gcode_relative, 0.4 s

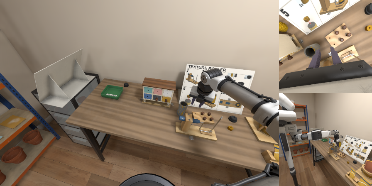R 761 -248 139, 23 -9 -97, -37 -93 0, 33. Base. Camera 254 14 616, 75 12 -65, 16 -99 0

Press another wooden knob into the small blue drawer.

G91 G1 X-1.7 Y-70.0 Z-38.9 A7.6 B18.2 C-3.6 S32.7
